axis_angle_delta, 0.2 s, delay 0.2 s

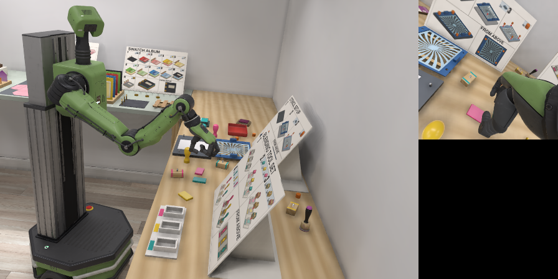R 657 -133 71, -9 -1 -100, 99 8 -9, 24, tips 16 20 106, 17 74 107, 6 44 75, -10 40 66. Base. Camera 971 -1359 675, -21 90 -39, 96 27 10

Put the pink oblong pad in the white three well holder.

position: -1.0 -0.9 -2.1; rotation: -0.88 0.48 0.00 1.0; gripper: 2.4; thumb: 0.0 0.0 0.0; index: 0.0 0.0 0.0; middle: 0.0 0.0 0.0; ring: 0.0 0.0 0.0
